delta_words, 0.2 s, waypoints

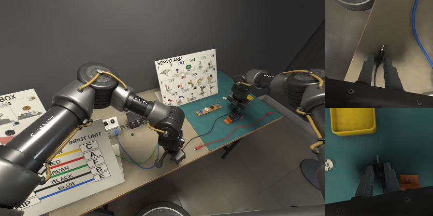R 469 613 563, 33 91 23, 59 -1 -81, 21. L 53 613 247, 12 99 8, -61 1 80, 21. Base. Camera 631, 0 74 67, 100 0 0

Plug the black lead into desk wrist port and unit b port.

R down 4 tipaway 0 L left 1 down 5 away 1 B500500500
